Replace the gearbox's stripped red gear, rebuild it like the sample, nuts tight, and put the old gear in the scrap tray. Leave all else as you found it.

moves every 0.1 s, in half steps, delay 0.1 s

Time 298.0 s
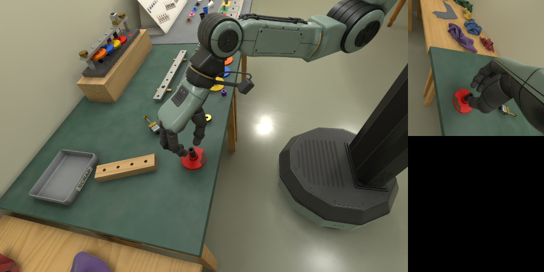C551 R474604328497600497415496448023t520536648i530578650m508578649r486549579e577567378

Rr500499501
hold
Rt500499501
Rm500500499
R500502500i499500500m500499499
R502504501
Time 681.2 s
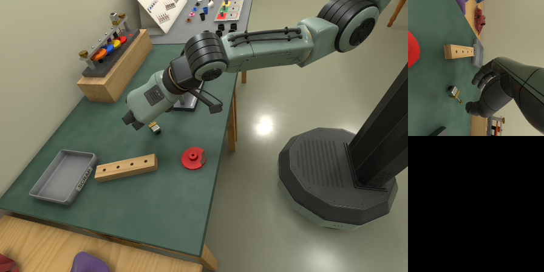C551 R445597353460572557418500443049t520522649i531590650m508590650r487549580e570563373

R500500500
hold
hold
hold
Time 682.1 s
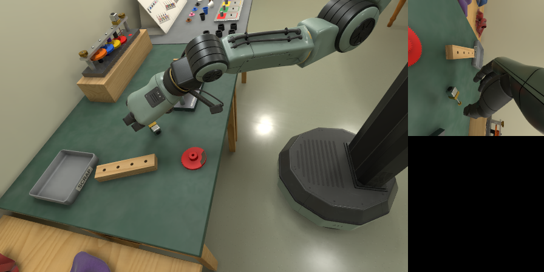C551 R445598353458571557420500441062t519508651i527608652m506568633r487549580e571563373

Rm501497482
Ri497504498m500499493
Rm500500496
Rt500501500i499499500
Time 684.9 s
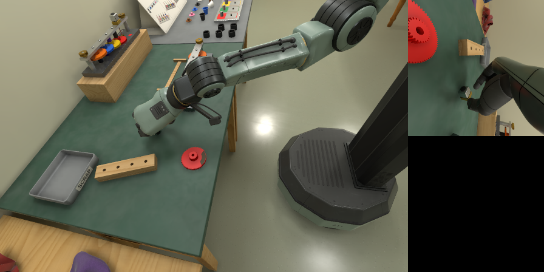C551 R443610355458571557420500441014t520533647i521579648m508552588r487549578e570563374

R502510501t500498500
R501512503
R501512503
R500510500
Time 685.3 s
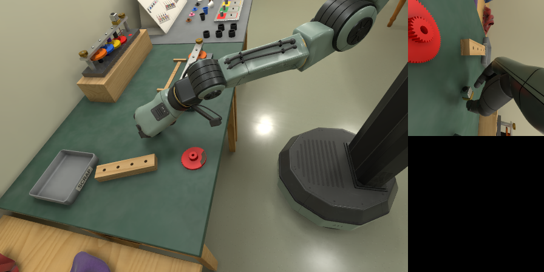C551 R443612355458571557420500441023t520527648i520585650m508552590r487549580e570563374

R498510499
R498510499
R500512500
R502510501
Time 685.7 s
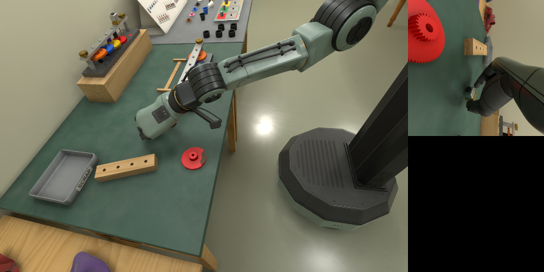C551 R443614355458571557420500441023t520527648i520585650m508552590r487549580e569563374

R500508500
R500506500
R500504500
hold
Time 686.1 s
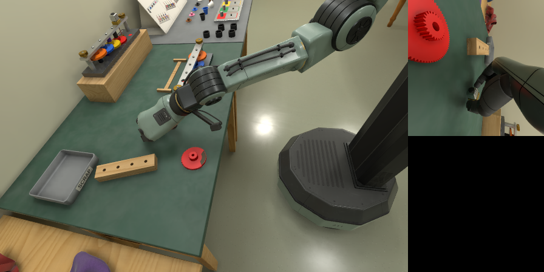C551 R443616355458571557420500441023t520527648i520585650m508552590r487549580e569563374

R500502500
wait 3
Rt500504500i500496500
hold
Rt499504500i500495500
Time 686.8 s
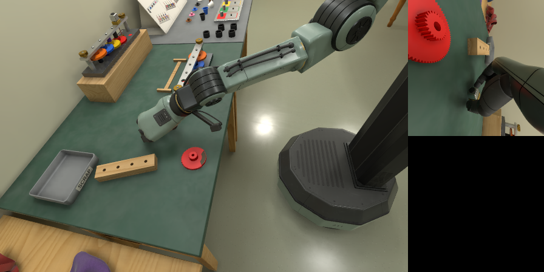C551 R443616355458571557420500441022t520527648i520584650m508552590r487549580e569563374

Rt499503500i500495500
Rt500503500i501495500
Rt500503500i500495500
Rt500503500i500495500
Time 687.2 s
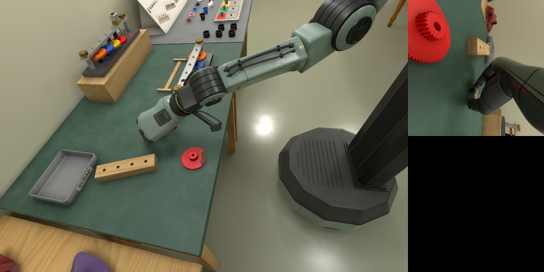C551 R443616355458571557420500441014t519532648i520578650m508552590r487549580e569563374

Rt500503500i500495500
Rt500499500i500498499
Rt501508498i502491497m500500498r500500498
Rt502517495i503483494m500499496r500500496
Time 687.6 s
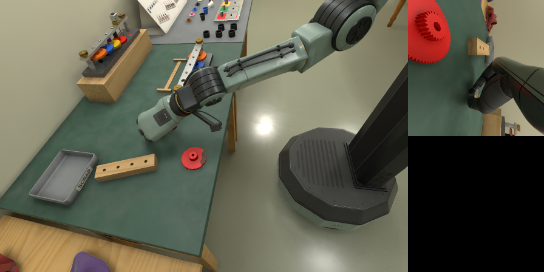C551 R443616355458571556420500441012t519533649i521575650m508552590r487549580e569563374

Rt502523493i503479493
Ri503480493m500500496r500500496
Rm500500496r500500497
Rm500500496r500500497
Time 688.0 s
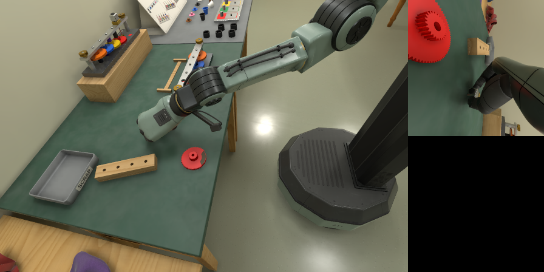C551 R443616355458571556420500441008t519535648i521573650m508552585r487549575e569563374

Rm500500496r500501497
hold
Rm500500496r500501497
hold
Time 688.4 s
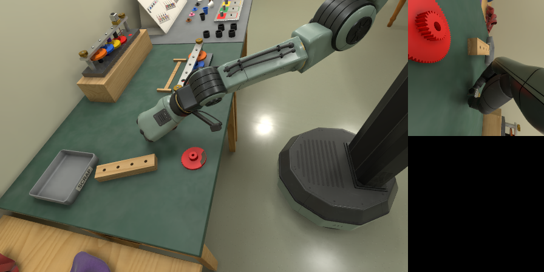C551 R443616355458571556420500441009t519535648i521573650m508552581r487550571e569563374

Rt503522494m500500497r500501497
hold
R500496500m500501498r500501498
R502490501
R499482502
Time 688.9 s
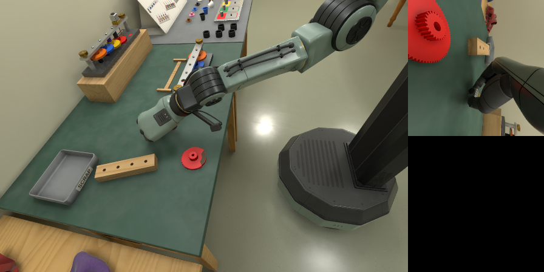C551 R443616355458571557420500441008t519535648i521573650m508552577r487551568e569563374

R497472501
R497464501
R502464501
R504466505496504499500
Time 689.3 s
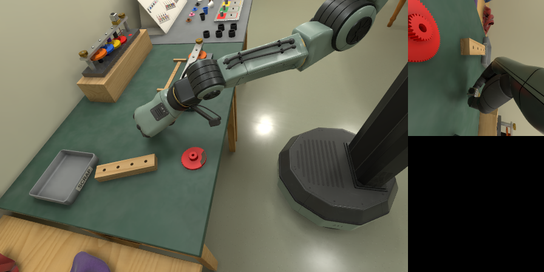C551 R442611355458571556420500440009t519535648i521573650m508553576r487551567e570563374

R505466508488506497500
R505468510482508495500
R504470512479510496500
R505472515477510495500
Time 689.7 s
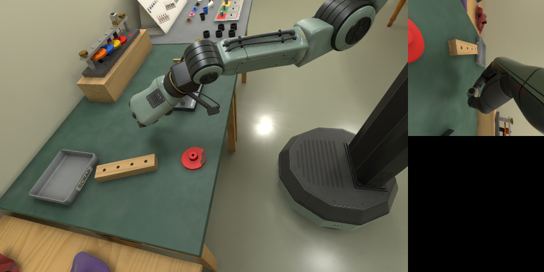C551 R444603357461577552417496444009t519535648i521573650m508553576r487551567e570564376

R505472515477510495500
R506472513479510496500
R507474512479510496500
R507474512478510493500
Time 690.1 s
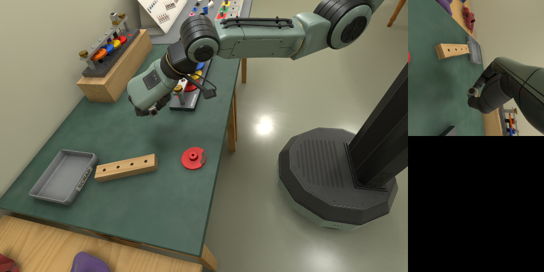C551 R445598359468586540413490452009t519535648i521573650m508553576r487551567e570564379

R505472515478510493500
R505470515479510496500
R506472516479510496500
R506472516477510495500
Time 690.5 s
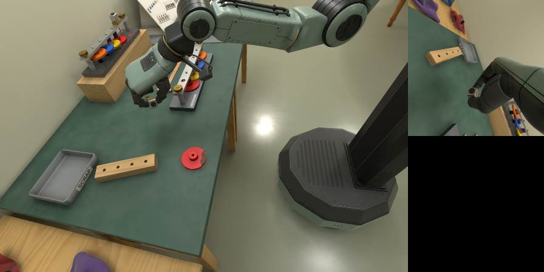C551 R447592361474593527409486460009t519535648i521573650m508553576r487551567e569564381

R505472515477510495500
R505474518479510496500
R508476517480510494500
R510480521478510493500
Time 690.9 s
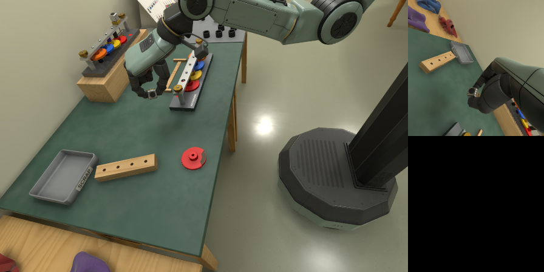C551 R448586364478597513406483470009t519535648i521573650m508553576r487551567e568564385

R510482521477508495500
R512484525479510496500
R513484528479510496500
R513486528477510495500
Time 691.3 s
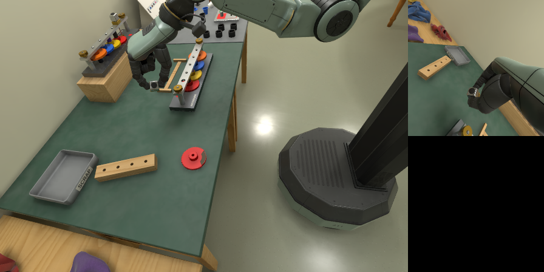C551 R451582368482598498404482480009t519535648i521573650m508553576r487551567e569564389

R513486528477510495500
R513488528477508495500
R512488529479508496500
R513488528480510494500
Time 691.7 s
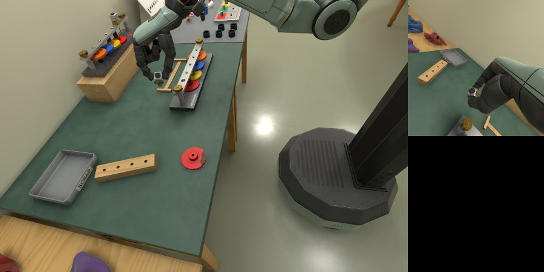C551 R454579374485597481402483490009t519535648i521573650m508553576r487551567e570566393

R516490527478510493500
R515490529477510495500
R514490530479510496500
R513490532479508496500
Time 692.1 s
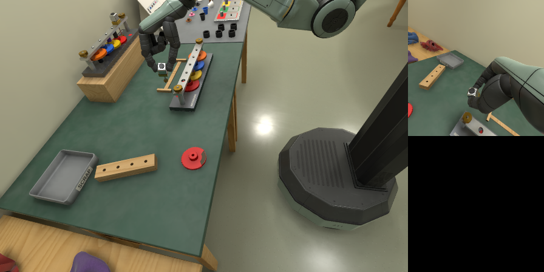C551 R458577379487593466401486501009t519535648i521573650m508553576r487551567e572567398

R512490529477508495500
R513490528477510495500
R515490529477510495500
R516492527477510495500
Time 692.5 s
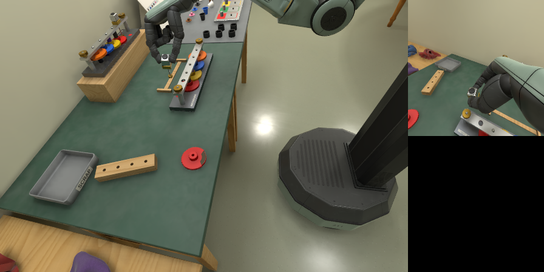C551 R460575385487587452401490510009t519535648i521573650m508553576r487551567e575568402

R514496526479510496500
R512504525482508495500
R512508525482506495500
R511514524485506497500
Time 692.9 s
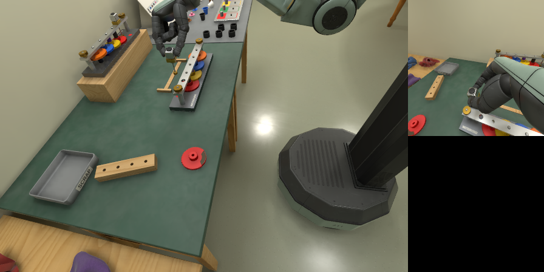C551 R464574390486578439402496518009t519535648i521573650m508553576r487551567e578569405

R509520520489506498500t504522493m500501500
R506520513492504497500
R502516508494502498500
R501510506
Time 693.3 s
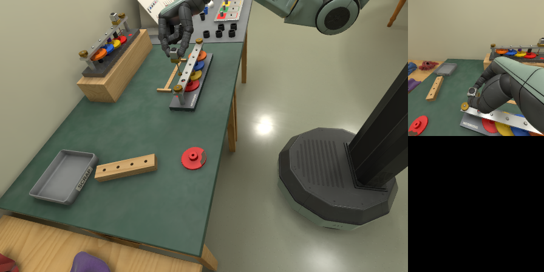C551 R466577394485572433403500522009t520535648i521573650m508554576r487551567e581571407

hold
hold
R500500500
R499504502
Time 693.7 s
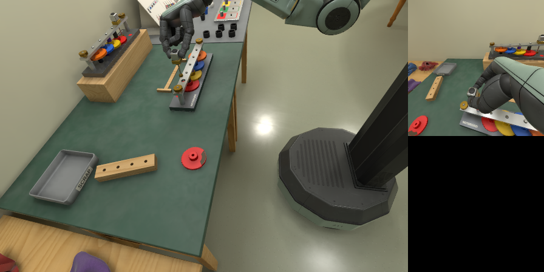C551 R466578395485571432403501523009t520535648i521573650m508554576r487551567e582571407

R501508503498500499500
R501510503496500499500
R501510503496500499500
R501510503497500498500
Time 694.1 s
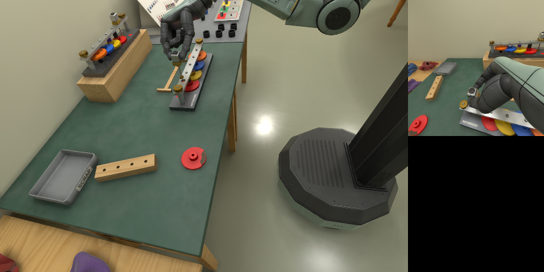C551 R466580395485570430403502523009t520535648i521573650m508554576r487551567e582571407

R500508500
R500504500
hold
hold
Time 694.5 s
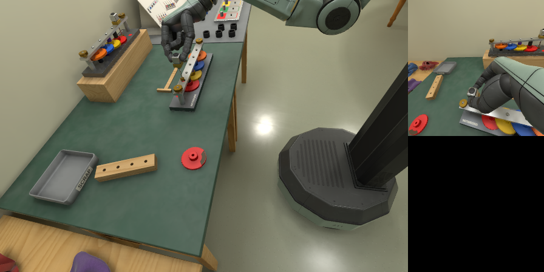C551 R466582396486569430403503523009t520535648i521573650m508554576r487551567e582571407

hold
R501500498
R503502499
hold
R502502501
hold
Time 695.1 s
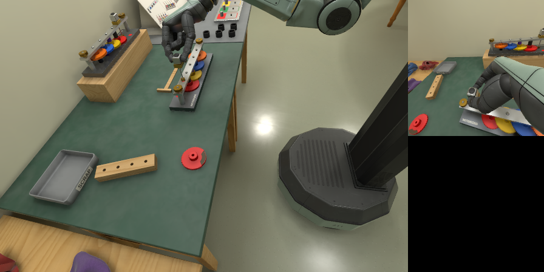C551 R466582395486570430403503523009t520535648i521573650m508554576r487551567e583571407

R500502500498500499500
hold
hold
R502502501
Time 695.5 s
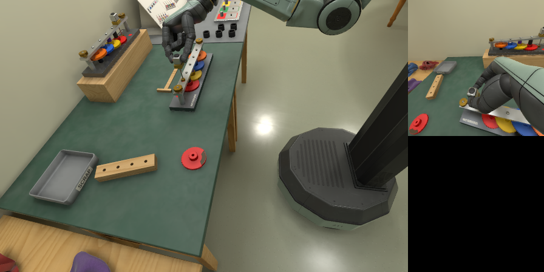C551 R466583395486569429403503523009t520535648i521573650m508554576r487551567e583571407

hold
R500504500
hold
R500504500
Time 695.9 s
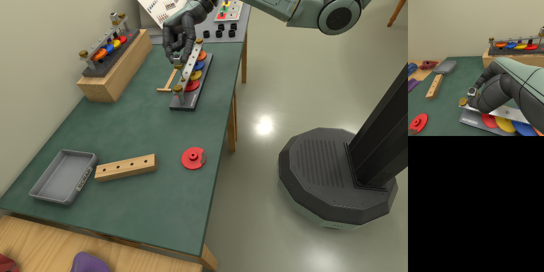C551 R466583396486569429403503523009t520535648i521573650m508554576r487551567e583571407

R500504500
R502506501
R502506501
R500508500
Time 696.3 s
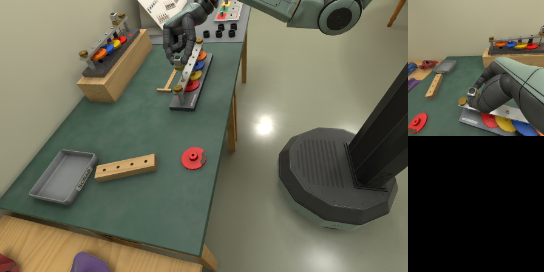C551 R466585396486569429403503522009t520535648i521573650m508554576r487551567e583571407

R500508500
R501510498
R501512498
hold
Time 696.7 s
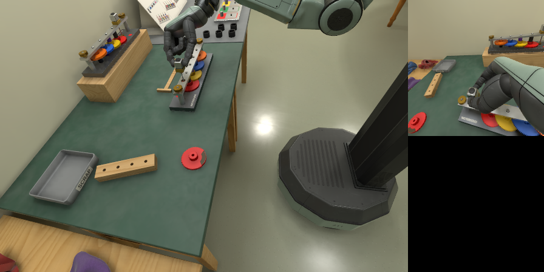C551 R466587395486569429403503522009t520535648i521573650m508554576r487551567e584572407

hold
hold
R499502502
R499504502
R499506502
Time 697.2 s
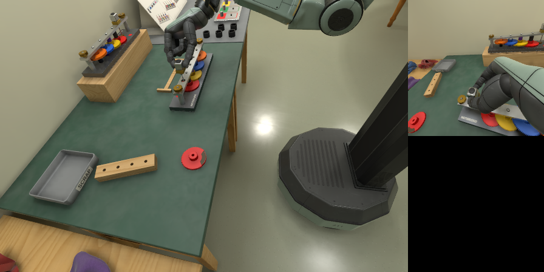C551 R466588395486569429403503522009t520535648i521573650m508554576r487551567e584572407

R499510502
R502512501
R503512499
R502510501
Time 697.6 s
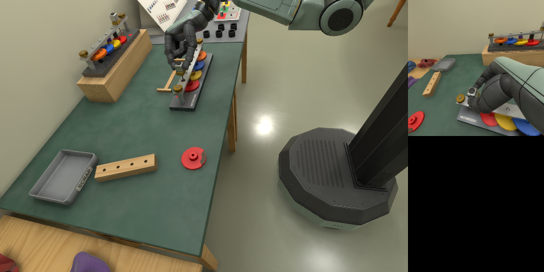C551 R466590396486569429403503522009t520535648i521573650m508554576r487551567e584572407

R500508500
R498508499
R498508499
R498508499
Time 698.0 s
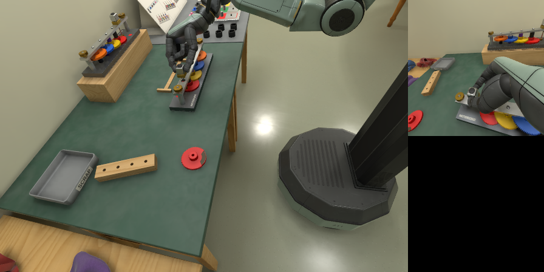C551 R466592396486569429403503523009t520535648i521573650m508554576r487551567e585572407

R500506500
R500502500
hold
hold
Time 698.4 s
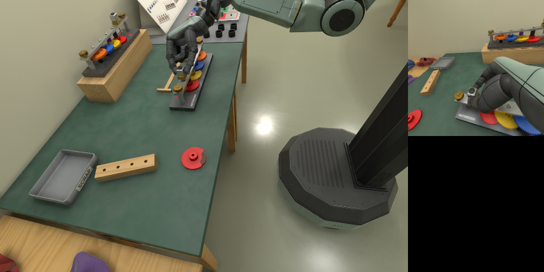C551 R466593396486569429403503523009t520535648i521573650m508554576r487551567e585572407

R500500500
R498500499
R499502497
hold
R501502498
R500504500
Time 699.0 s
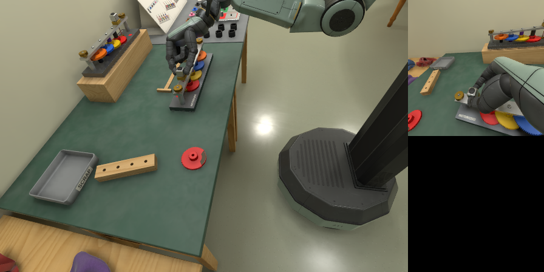C551 R466594395486569429403503523009t520535648i521573650m508554576r487551567e585572406

hold
R502502501
R502502501
R501502503t502522493i503481494
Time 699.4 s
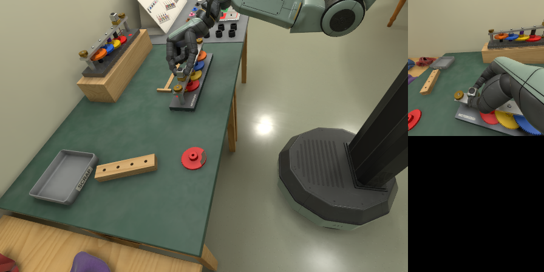C551 R466595395486569429403503523009t520535648i521573650m508554576r487551567e585572406

R499504502
R499504502
R500504500
Ri504479492
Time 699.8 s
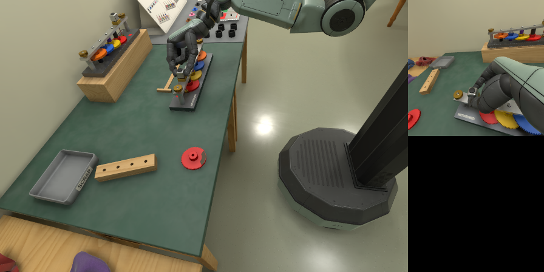C551 R466595396486569429403503522009t520536648i521574650m508554576r487551567e585572406

R500502500
R500502500
R500504500
hold
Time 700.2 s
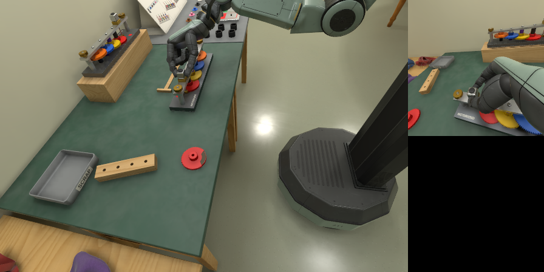C551 R466596396486569429403503522009t520536648i522574650m508554576r487551567e585572406

R500502500
R500504500
hold
R500500500
hold
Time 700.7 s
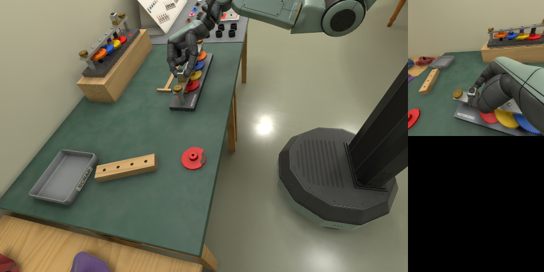C551 R466596396486569429403503523009t520536648i522574650m508554576r487551567e585572406

hold
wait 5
R500502500
R500504500
hold
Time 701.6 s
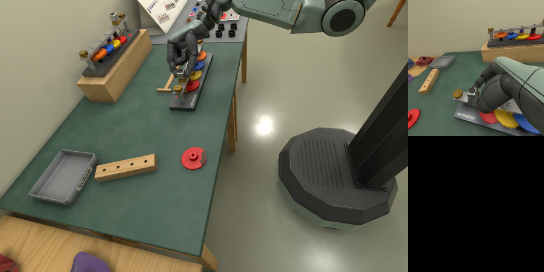C551 R466596396486569429403503523009t520536648i522574650m508554576r487551567e585572406

R501504498
R501506498
R500506500
hold
R498508499
hold
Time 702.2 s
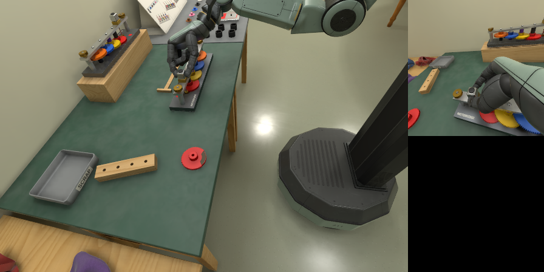C551 R466597396486569429403503523009t520536648i522574650m508554576r487551567e586572406

R498508499t503522493i502481493
R498510499
hold
hold
R498512499
hold
R499512497
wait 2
R499510497
R501506498
R501504498
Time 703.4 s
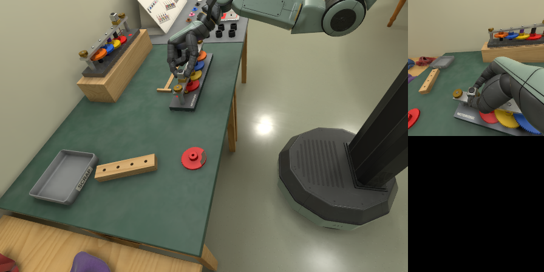C551 R466597396486569429403503522009t521536648i521574650m508554576r487551567e585572406

R500502500
R500500500
R500498500
hold
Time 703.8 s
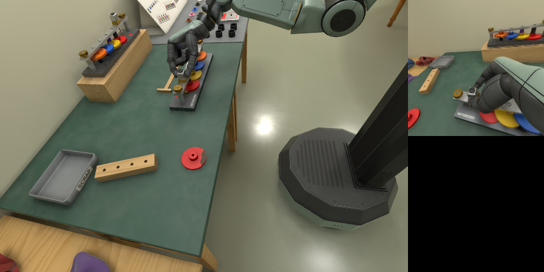C551 R466597395486569429403503522009t520536648i521574650m508554576r487551567e586572406

R499498502
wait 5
R500496500
R502494501
hold
hold
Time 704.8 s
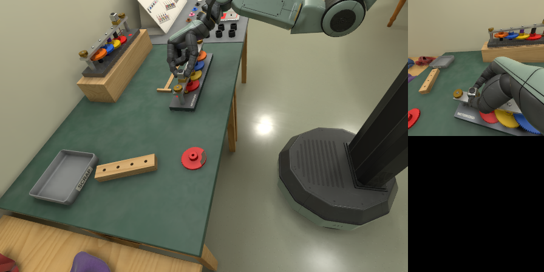C551 R466596395486569429403503522009t519536648i521574650m508554576r487551567e586572406

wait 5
R502498501
R500500500t503516495i502485495
Rt501505499i501495499
Rt500499500i500501500
hold
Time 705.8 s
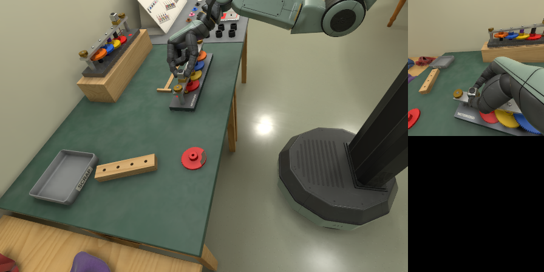C551 R466596395486569429403503523011t519535648i521575650m508554576r487551567e586572406

R500502500i500501500
Rt501500500
Rt500498500i499503500
Rt500493500i498508500m500499503r500499503
Rt500488500i498511500m500497505r500498507
Rt500492500m500499508r500498509
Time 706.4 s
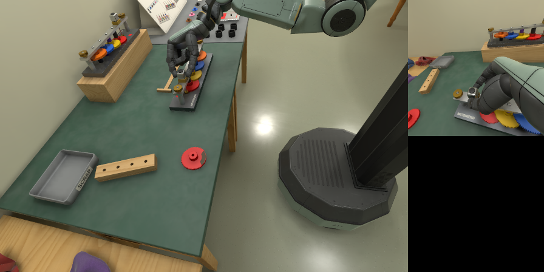C551 R466596395486569429403503523016t519532648i520579650m508554577r487551568e586572406

R502500501t501497500m500500507r500498508
Ri500501500m500501507r500499505
Rm500500503r500500503
Rm499500503
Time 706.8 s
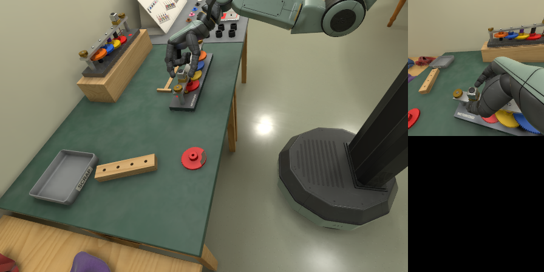C551 R466596396486569429403503523027t520524648i519588650m508552586r487548578e586572406

Rm499500502
Rm500500502
hold
R500498500
R500494500
R502488501
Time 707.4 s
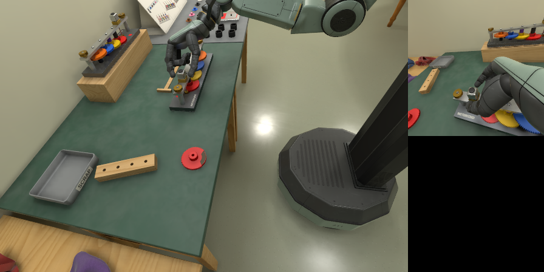C551 R466596396486569429403503523026t520525648i519588650m508552589r487549579e586572406

R501480503
R499472504
R499464504
R500464500502500501500
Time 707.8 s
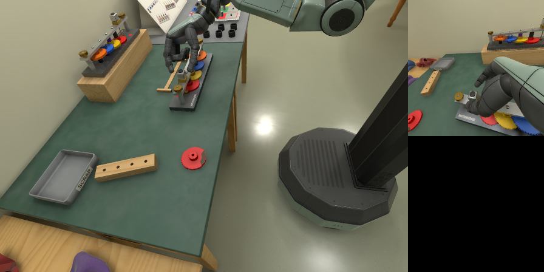C551 R466591396486569429403503523026t520525648i519588650m508552589r487549579e585572407

R499470497510500499500
R498478496521500497500t500499501
R496486495527500496500
R496490495529500495500t500499500i500501499
